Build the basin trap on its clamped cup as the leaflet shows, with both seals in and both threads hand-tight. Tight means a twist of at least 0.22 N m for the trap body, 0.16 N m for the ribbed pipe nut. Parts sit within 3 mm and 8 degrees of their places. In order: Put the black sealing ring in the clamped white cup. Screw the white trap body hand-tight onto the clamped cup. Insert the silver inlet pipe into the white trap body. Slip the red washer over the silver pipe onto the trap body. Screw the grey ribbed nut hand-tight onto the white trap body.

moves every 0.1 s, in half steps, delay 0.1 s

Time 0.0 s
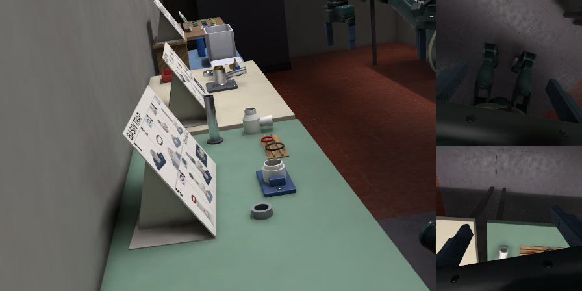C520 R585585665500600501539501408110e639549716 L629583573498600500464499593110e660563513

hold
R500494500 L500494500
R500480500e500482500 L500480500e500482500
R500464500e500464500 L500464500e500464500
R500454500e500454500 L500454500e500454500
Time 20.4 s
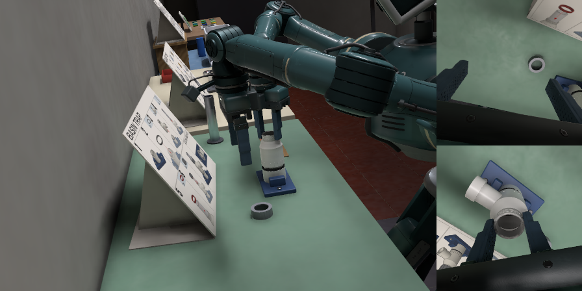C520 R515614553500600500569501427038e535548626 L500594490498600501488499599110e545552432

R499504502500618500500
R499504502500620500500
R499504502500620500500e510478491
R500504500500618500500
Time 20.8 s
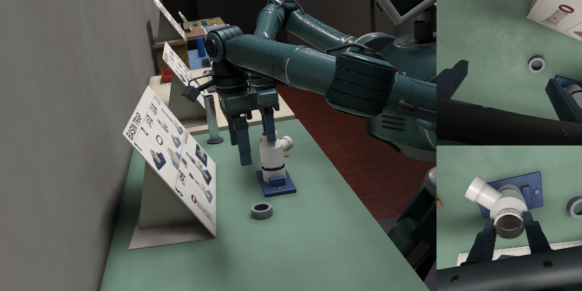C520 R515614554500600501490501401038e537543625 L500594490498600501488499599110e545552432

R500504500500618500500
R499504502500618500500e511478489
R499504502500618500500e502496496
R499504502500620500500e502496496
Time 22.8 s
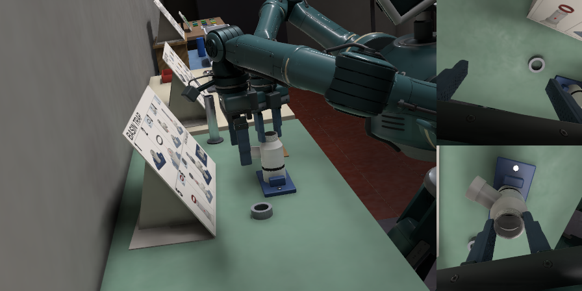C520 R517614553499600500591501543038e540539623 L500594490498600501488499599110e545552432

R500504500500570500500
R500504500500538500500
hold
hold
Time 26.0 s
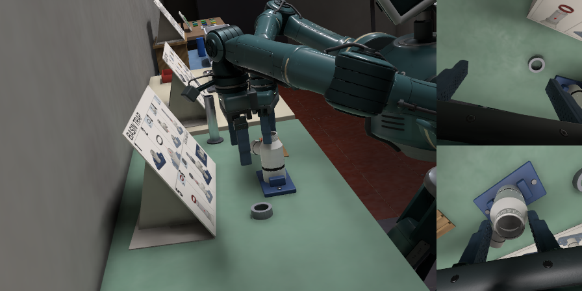C520 R515614554500600501475501403051e534549626 L500594490498600501488499599110e545552432

R500500500501516498479
R500500500501536498500
R500500500500560500500
R500500500499582502500e508486497
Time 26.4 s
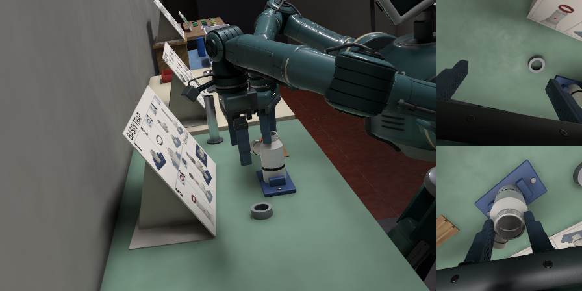C520 R515614554501600501463501407038e535548626 L500594490498600501488499599110e545552432

R500500500500600500500
R500500500500612500500
R500500500502618501490e512476492
R499500502502616501500
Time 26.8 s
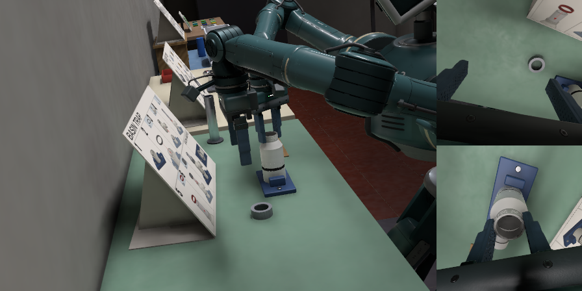C520 R515614555501600500412501452038e537544625 L500594490498600501488499599110e545552432

R499500502502616501500
R500500500502616501500e508484492
R499500502502618501500e502494496
R499500502502618501500e497504501
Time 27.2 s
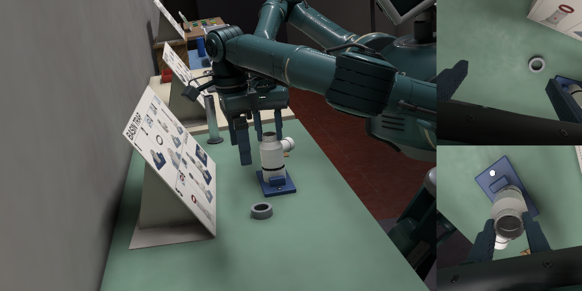C520 R516615555501600500406501535038e539539623 L500594490498600501488499599110e545552432

R500500500502616501500e501496498
R499500502502618501500e500500500
R500500500502618501500e501496498
R499500502503618499500e498500499
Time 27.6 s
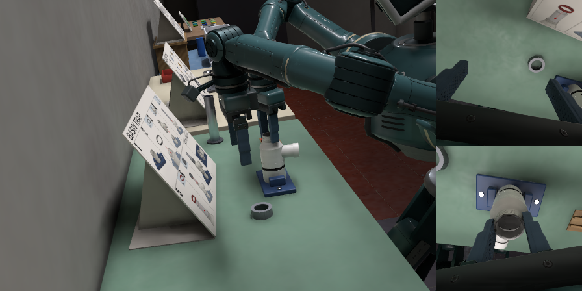C520 R517615555500600499465501594038e539539623 L500594490498600501488499599110e545552432

R502500501501618498500e502494496
R502500501503618499500e501498498
R500500500503618499500e498500499
R500500500501616498500e498502499
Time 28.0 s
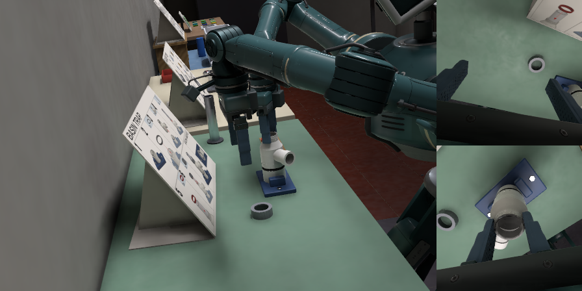C520 R517615554500600499557501582038e539539623 L500594490498600501488499599110e545552432

R500500500501616498500e505488493
R500500500503614499500
R500500500501594498500e513476486
R500500500501568498500
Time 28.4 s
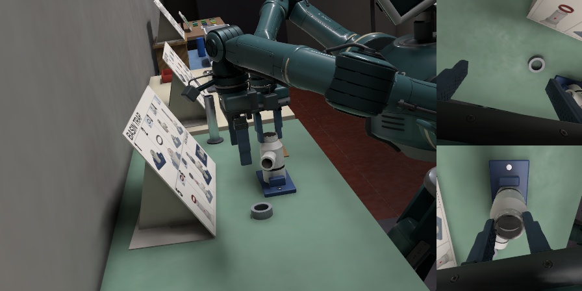C520 R517615553499600500598501522038e541536622 L500594490498600501488499599110e545552432

R500500500500538500500
R500500500500514500500
hold
hold
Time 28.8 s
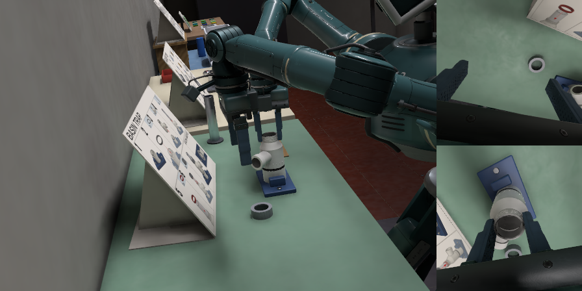C520 R516615553499600500599501490038e542534620 L500594490498600501488499599110e545552432

R500500500501484498514
R500500500501464498500e492512509
R500500500500440500500
R500500500500418500500e487524514
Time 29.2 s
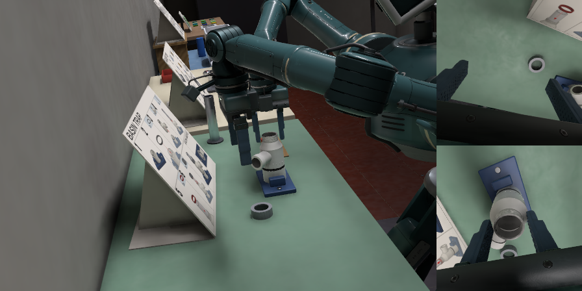C520 R516615553500600500600500502052e542535621 L500594490498600501488499599110e545552432

R500500500500400500500
R500500500500390500500e485530515
R500498500500386500500
R500500500500384500500e486530513
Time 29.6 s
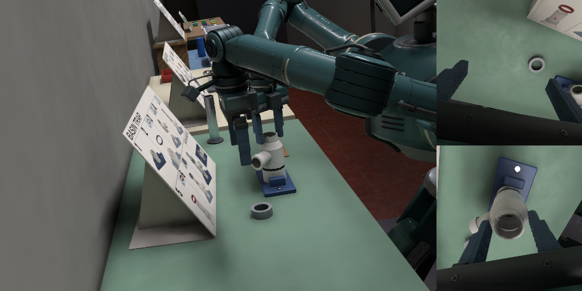C520 R517615554500600500576500565052e539540623 L500594490498600501488499599110e545552432

R500500500498382499500
R500500500498384499500
R500500500500382500500e488524508
R500500500500384500500
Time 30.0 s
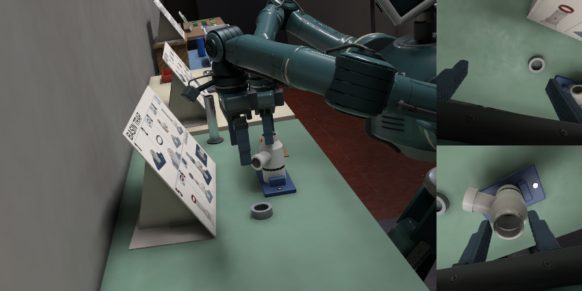C520 R517614555500600499491501600052e536547626 L500594490498600501488499599110e545552432

R500500500500384500500
R500500500500382500500
R500500500500384500500
R500500500498382499500e503494499
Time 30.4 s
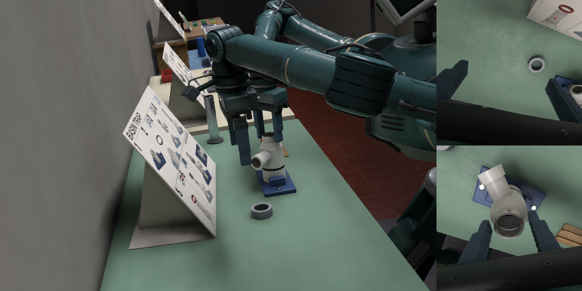C520 R516614556501600500419501559052e534550626 L500594490498600501488499599110e545552432

R500500500498384499500
R500500500500384500500
R500500500500384500500e500500500
R500500500500384500500
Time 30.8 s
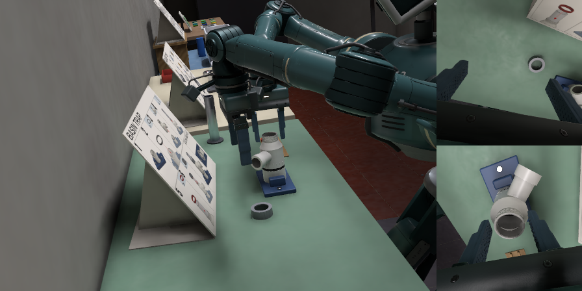C520 R515615555501600500401501489052e534550627 L500594490498600501488499599110e545552432

R501498498500382500500e503494499
R500500500500386500500
R500500500500406500500
R502500501500432500500
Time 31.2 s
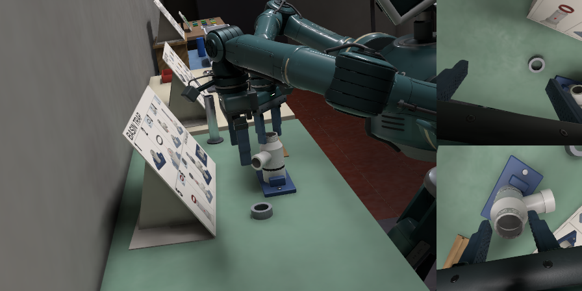C520 R515614555500600501442501418052e534549626 L500594490498600501488499599110e545552432

R500500500500462500500e501496498
hold
hold
hold
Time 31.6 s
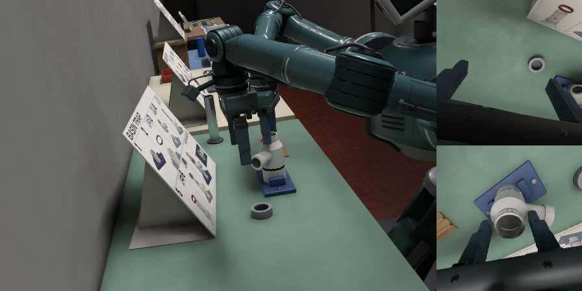C520 R515614554500600501472501404052e534549626 L500594490498600501488499599110e545552432

R500500500500516500478
R500500500500536500500
R500500500500560500500
R500500500500582500500e506486496
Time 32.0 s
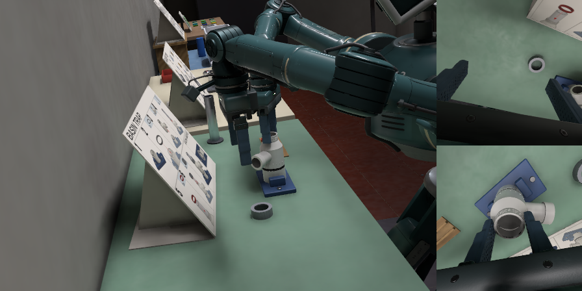C520 R515614554500600501456501410038e535547626 L500594490498600501488499599110e545552432

R500500500500600500500
R500500500500612500500
R500500500500618500500e513476490
R500500500501616498500
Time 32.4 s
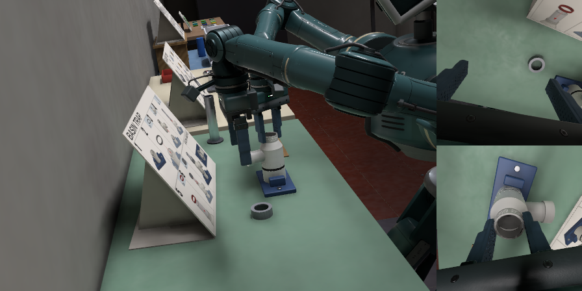C520 R515614555501600500411501455038e537544625 L500594490498600501488499599110e545552432

R500500500501616498500
R500500500501616498500e510478491
R502500501501614498500e501496498
R502500501501616498500e497504501
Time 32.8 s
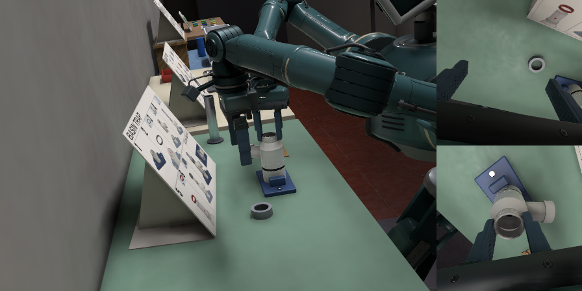C520 R516615555501600499411501546038e539539623 L500594490498600501488499599110e545552432

R502500501501616498500e500502500
R502500501501616498500e500500500
R502500501501616498500e501498498
R502500501501616498500e497504501
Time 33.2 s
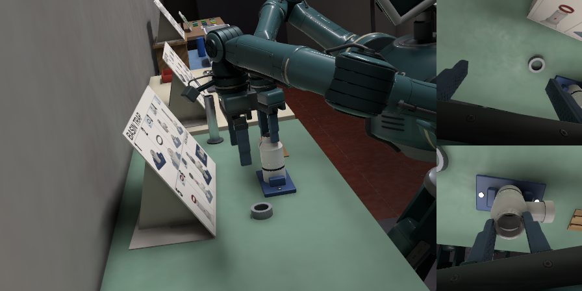C520 R517615555500600499466501594038e540539623 L500594490498600501488499599110e545552432

R502500501501618498500e501498498
R502500501500616500500e500500500
R502500501500616500500e500500500
R502500501501614498500e497504501
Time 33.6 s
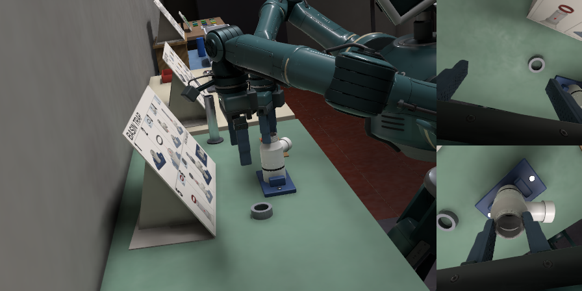C520 R517615554500600499549501587038e540539623 L500594490498600501488499599110e545552432

R502500501501614498500e502494494
R501500498501612498500
R501500498501594498500e513476486
R501500498501570498500
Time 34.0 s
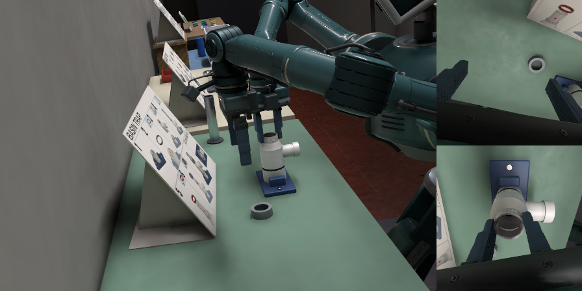C520 R517615553499600500599501514038e541536621 L500594490498600501488499599110e545552432

R502500501501538498500
hold
hold
hold
